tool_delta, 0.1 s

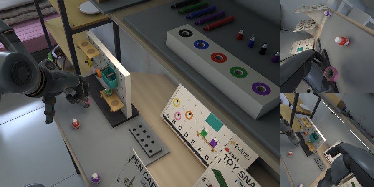R -191 487 425, 0 100 0, 56 0 83, 96, tips 17 -13 122, 29 104 124, 6 107 125, -13 40 67. L -255 853 765, 37 85 38, -70 -1 71, 23, tips 16 -18 123, 26 -72 125, 6 -44 64, -13 -41 57. Camera 921, 0 73 69, 100 0 0

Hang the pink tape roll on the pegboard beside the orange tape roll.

R500500500t500500500i501503499r500500500 L489517502501483506485t502488498i499513497m500499499r500498499
